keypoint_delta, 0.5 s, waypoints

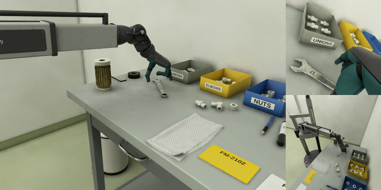R 77 344 946, -2 100 9, 99 0 12, 55, tips 15 -3 122, 15 98 120, 6 36 87, -9 32 78, -19 32 70. Camera 386, 0 41 91, 100 0 0

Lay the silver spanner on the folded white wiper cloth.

R501505492526498519471498513t501520485i501480485m500500500r500500500l501501500
